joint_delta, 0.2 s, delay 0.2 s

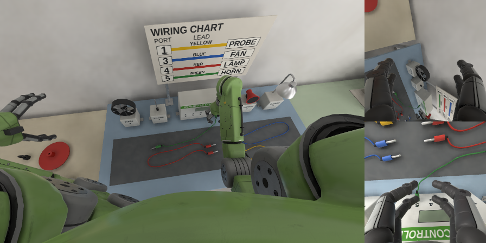R joints 7 -30 68 75 120 147 26, 422 -239 110, 0 0 -100, 4 100 0, 27, tips 19 -22 147, 18 22 146, -18 22 146, -18 -22 146. L joints 63 -21 72 93 161 157 -108, 397 439 348, 70 -11 -71, 69 -15 71, 126, tips 18 74 147, 18 -74 147, -18 -74 147, -18 74 147. Torso joints 750. Base. Head -9 63. Camera 96 -9 774, 45 -7 -89, -15 -99 0

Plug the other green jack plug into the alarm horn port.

R449438551514491507399501t500500500i500501500m500501500r500500500 L500500500500500500501500 B500500500
